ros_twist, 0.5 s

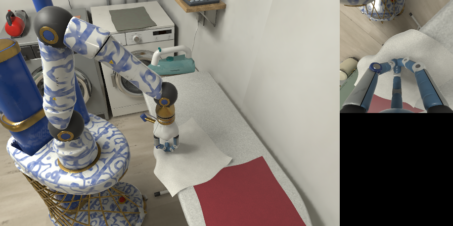R 357 155 894, 1 0 -100, 51 86 1, 0, tips 0 -3 146, 6 5 146, -5 6 147. Camera 620 -313 1578, -34 64 -69, 88 48 0

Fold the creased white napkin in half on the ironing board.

twist: {linear: {x: 0.007, y: -0.019, z: 0.060}, angular: {x: 0.07, y: -0.06, z: -0.02}}
gripper: {position: 0.000}
thumb: {thumb_x: 0.000, thumb_y: -0.072, thumb_z: 0.036}
index: {index_x: 0.064, index_y: 0.036, index_z: 0.049}
middle: {middle_x: -0.066, middle_y: 0.040, middle_z: 0.051}
